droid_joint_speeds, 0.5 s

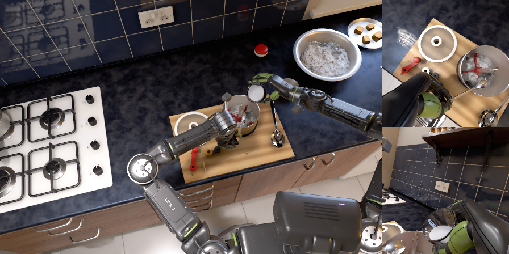R joints 103 40 -113 86 25 8 100, 625 -49 188, 22 68 -70, 74 36 57, 69, tips 15 8 125, 22 96 127, 4 88 126, -13 87 122, -27 90 108. L joints 107 37 -97 107 98 -77 147, 464 57 150, -1 -70 -71, -28 -68 68, 0, tips 16 -41 124, 22 -53 125, 4 -54 125, -12 -49 122, -28 -51 109. Torso joints 384. Base. Camera -34 249 1263, 45 -2 -89, -12 -99 -4

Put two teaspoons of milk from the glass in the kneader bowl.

[0.00, 0.00, 0.00, 0.00, 0.00, 0.00, 0.00, 0.44, 0.003, -0.002, 0.000, -0.002, -0.002, 0.000, 0.000, 0.000, 0.000, 0.000, 0.000, 0.000, 0.000, 0.000, 0.000, 0.28, -0.56, -0.24, -0.11, -0.21, -0.53, 0.10, 1.00, -0.002, 0.002, 0.000, 0.000, 0.000, 0.000, 0.000, 0.000, 0.000, 0.000, 0.000, 0.000, 0.000, 0.000, 0.000, 0.000, 0.000, 0.000, 0.000]
